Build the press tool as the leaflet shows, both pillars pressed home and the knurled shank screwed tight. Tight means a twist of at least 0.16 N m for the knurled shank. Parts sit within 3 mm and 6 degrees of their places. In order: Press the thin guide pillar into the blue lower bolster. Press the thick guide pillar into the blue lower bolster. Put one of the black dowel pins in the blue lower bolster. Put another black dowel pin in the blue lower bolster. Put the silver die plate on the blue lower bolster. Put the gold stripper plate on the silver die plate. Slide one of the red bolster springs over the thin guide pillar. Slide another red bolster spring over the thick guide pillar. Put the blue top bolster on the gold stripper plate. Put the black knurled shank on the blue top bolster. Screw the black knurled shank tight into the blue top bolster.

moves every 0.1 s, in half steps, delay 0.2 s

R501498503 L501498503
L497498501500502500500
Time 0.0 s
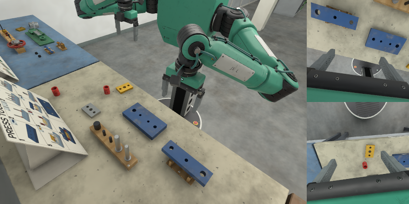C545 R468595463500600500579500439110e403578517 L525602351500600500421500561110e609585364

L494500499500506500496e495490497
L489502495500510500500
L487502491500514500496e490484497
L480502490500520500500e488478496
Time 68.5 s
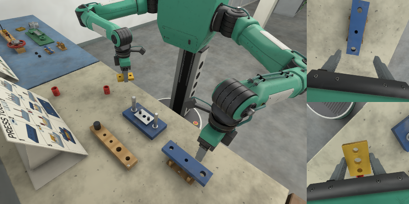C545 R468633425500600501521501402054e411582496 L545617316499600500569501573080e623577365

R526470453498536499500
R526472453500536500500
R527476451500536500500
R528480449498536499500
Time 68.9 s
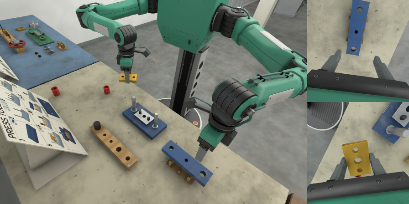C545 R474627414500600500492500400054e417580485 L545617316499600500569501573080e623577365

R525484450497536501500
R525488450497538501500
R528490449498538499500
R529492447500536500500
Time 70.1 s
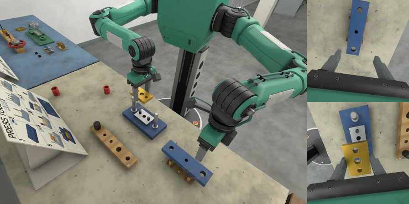C545 R493624378500600500431500428054e444578456 L545617316499600500569501573080e623577365

R501544498
R501540503500500500500
R500534504
R500530504
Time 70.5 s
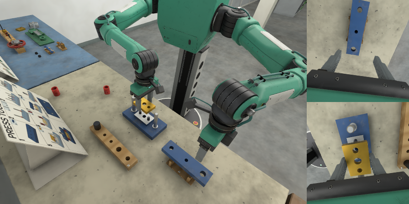C545 R494634375500600500431500427054e446582455 L545617316499600500569501573080e623577365

R500526504
R501518503
R501512503
R500508504
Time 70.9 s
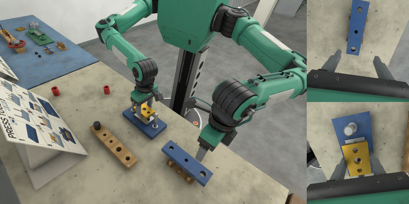C545 R494641375500600500431500428054e447586456 L545617316499600500569501573080e623577365

R500502504
hold
hold
R500496504
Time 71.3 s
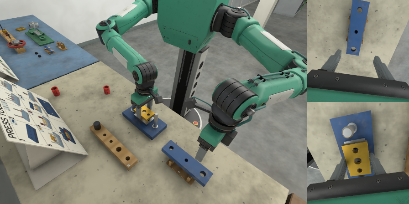C545 R494644375500600500431500427054e447587456 L545617316499600500569501573080e623577365

R500498504
R499500506
R501502507
R500504504
R501506503
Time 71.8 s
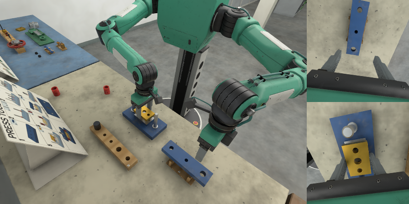C545 R495645375500600500431500427054e447587456 L545617316499600500569501573080e623577365

R501506503
R499506502
R499504502
R500504504
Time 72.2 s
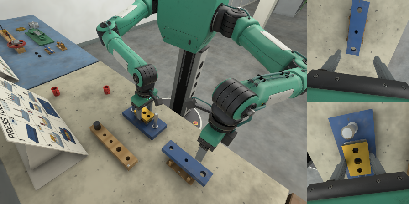C545 R495647375500600500431500427054e447588456 L545617315499600500569501573080e623577365

R500504504
R500506504
R501506503
hold
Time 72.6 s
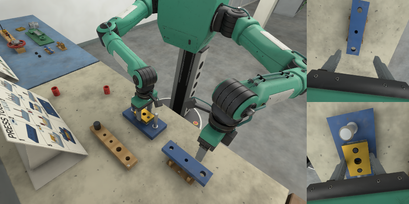C545 R495649375500600500431500427054e447589456 L545617316499600500569501573080e623577365

hold
hold
R499496502
hold
hold
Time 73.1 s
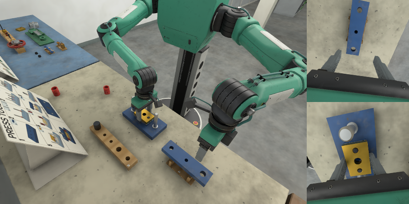C545 R495649375500600500431500427054e447589456 L545617316499600500569501573080e623577365

R500496504500500500500
R500498504500500500515
R500498504500500500514
hold
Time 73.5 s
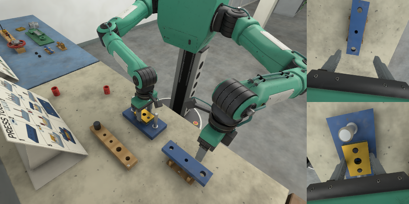C545 R495649375500600500431500427054e447589456 L545617316499600500569501573080e623577365

hold
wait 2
R499494502
R500488504
R500476504
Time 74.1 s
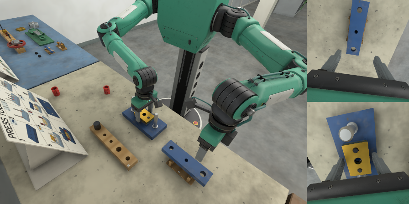C545 R495649375500600500431500427068e447589456 L545617316499600500569501573080e623577365

R499464502
R501452503
R503446504
R501438503
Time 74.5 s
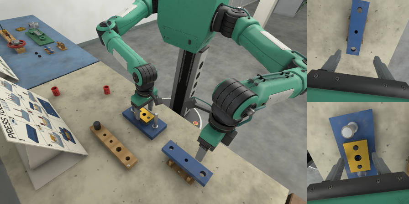C545 R495643375500600500431500427068e447586456 L545617316499600500569501573080e623577365

R498428504
R488426514499500502500
R476430526499500502503
R457452541
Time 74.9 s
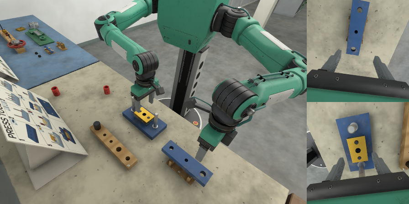C545 R494629376500600500431500427068e445578456 L545617316499600500569501573080e623577365

R443478554501500498493
R436492559
R436498559
R437500558
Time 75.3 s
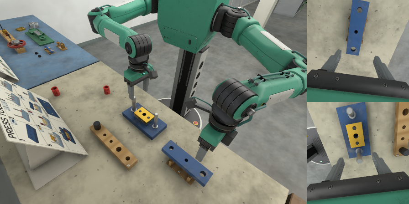C545 R484621385500600499431500427064e432575465 L545617316499600500569501573080e623577365

R436498559502500501496
R437500562
R438502560
R438502560500500500500
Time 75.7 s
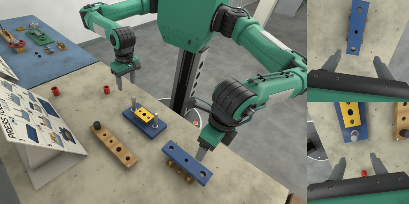C545 R470621397500600500431499427060e420576479 L545617316499600500569501573080e623577365

R438502560500500500496
R438504560
R440508557
R441522553
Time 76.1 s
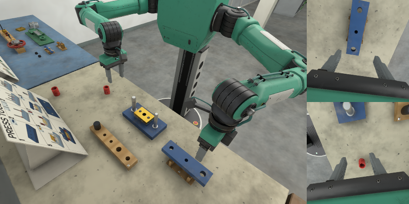C545 R456622410500600499431499427056e411577494 L545617316499600500569501573080e623577365

R449540548500500500496
R461554536
R474560525
R486558513
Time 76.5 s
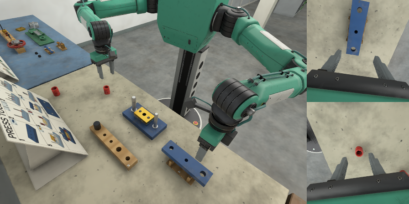C545 R445629421500600499431499427052e406581507 L545617316499600500569501573080e623577365

R495552506
R500546504
R500538504
R501528503
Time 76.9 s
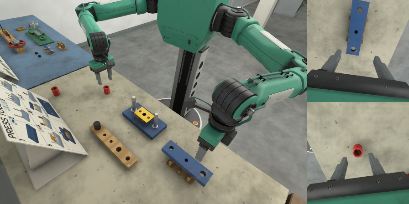C545 R442641423500600500431500427052e406586510 L545617316499600500569501573080e623577365

R499518502
R501508503
R501502503
hold
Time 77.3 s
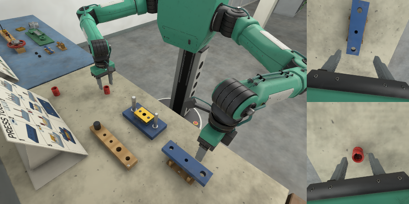C545 R442647423500600500431500427052e407589510 L545617316499600500569501573080e623577365

hold
R501508503500500500497
R501518503500500500490
R498528504500500500496
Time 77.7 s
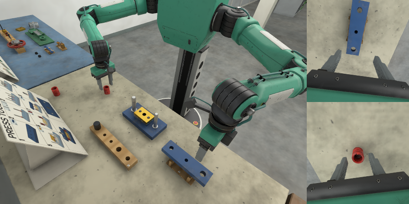C545 R442648423500600500431499427049e407589510 L545617316499600500569501573080e623577365

R495530504
R497528505500500500497
R500522504
R501512503
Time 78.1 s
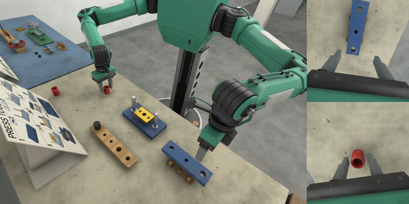C545 R441655423500600500431500427042e407592510 L545617316499600500569501573080e623577365

hold
hold
R499498502500500500460
R499498502500500500460
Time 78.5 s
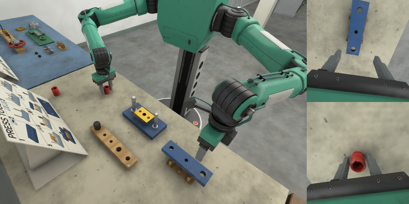C545 R441656423500600500431500427042e407593510 L545617316499600500569501573080e623577365

R501498503500500500490
R501498503500500500490
R501498503500500500490
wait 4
R499490502
R499480502
R501470503
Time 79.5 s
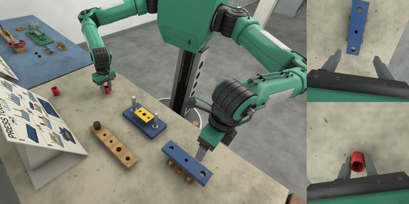C545 R441656423500600500431500427031e407592510 L545617316499600500569501573080e623577365

R501464503
R502456501
R505448498
R513440491
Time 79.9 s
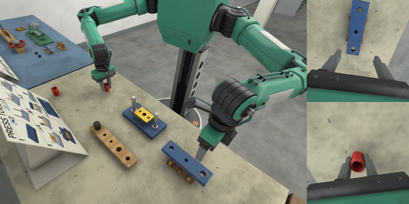C545 R441650423500600500431500427031e407589510 L545617316499600500569501573080e623577365

R522436482
R532436472
R542442465
R550450458
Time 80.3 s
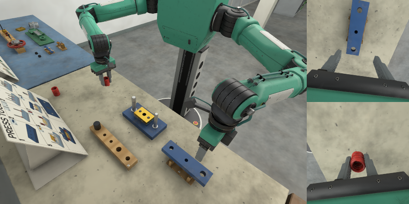C545 R445637420500600500431500427031e408584504 L545617316499600500569501573080e623577365

R555460454
R558466453
R558470451
R559472449
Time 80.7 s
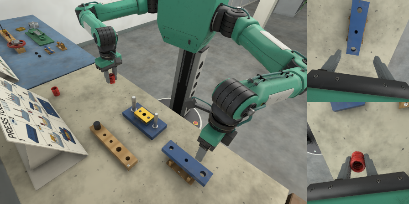C545 R456627410500600501431500427031e413580490 L545617316499600500569501573080e623577365

R560476448
R560480448
R561486446
R563492447
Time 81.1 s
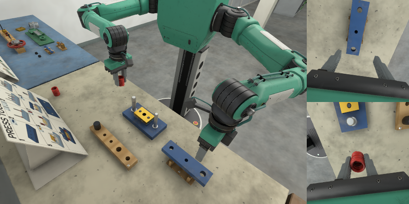C545 R469622398500600501431500427031e423577475 L545617316499600500569501573080e623577365

R562496449
R560496448
R563498447
R563498447
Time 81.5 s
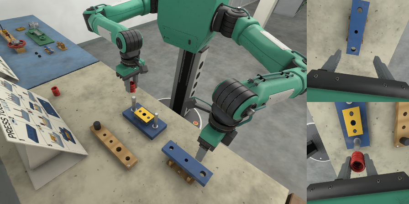C545 R483620386500600501431501427031e436576462 L545617316499600500569501573080e623577365

R559498449
R556496452
R552498455
R546502463
